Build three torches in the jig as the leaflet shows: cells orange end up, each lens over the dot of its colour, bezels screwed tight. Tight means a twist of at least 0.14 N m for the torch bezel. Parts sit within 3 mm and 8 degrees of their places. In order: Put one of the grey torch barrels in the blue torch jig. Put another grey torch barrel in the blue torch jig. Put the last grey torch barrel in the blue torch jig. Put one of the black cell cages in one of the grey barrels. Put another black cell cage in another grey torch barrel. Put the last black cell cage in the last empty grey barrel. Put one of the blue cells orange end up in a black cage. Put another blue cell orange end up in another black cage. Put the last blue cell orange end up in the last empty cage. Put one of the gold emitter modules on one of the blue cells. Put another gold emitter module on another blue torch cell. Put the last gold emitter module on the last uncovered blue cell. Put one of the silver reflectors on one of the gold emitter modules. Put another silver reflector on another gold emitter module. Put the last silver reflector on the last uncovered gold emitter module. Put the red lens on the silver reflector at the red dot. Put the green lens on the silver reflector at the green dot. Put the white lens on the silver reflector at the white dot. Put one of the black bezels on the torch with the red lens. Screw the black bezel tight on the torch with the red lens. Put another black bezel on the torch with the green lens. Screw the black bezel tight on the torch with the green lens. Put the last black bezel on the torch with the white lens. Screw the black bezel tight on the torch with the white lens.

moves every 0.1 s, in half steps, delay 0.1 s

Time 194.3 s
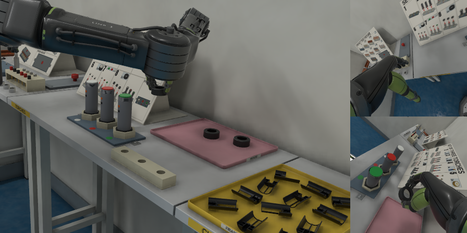C517 R489567538501600500427500569041t515520624i524575625m507575625r490542556l478542551e497530452 L362558581500600500455500411096t515512623i521394624m504394625r487393622l472396602e274519567

R402460497500464500500
R402466501500464502500
R406476501498468502500
R418494500498478502500
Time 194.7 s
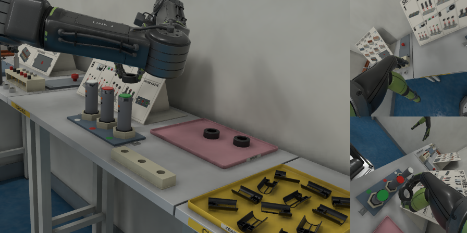C517 R466559538501600500410501544041t515520624i524575625m507575625r490542556l478542550e497530460 L362558581500600500455500411096t515512623i521394624m504394625r487393622l472396602e274519567

R436512501500488500500e497504520
R462524500500494500500
R484524499
R496516498
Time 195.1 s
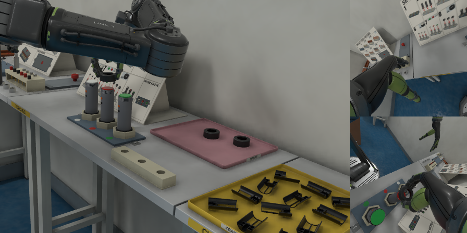C517 R456564539501600500408501539041t515520624i524575625m507575625r490542556l478542550e496532463 L362558581500600500455500411096t515512623i521394624m504394625r487393622l472396602e274519567

hold
hold
hold
R500502498
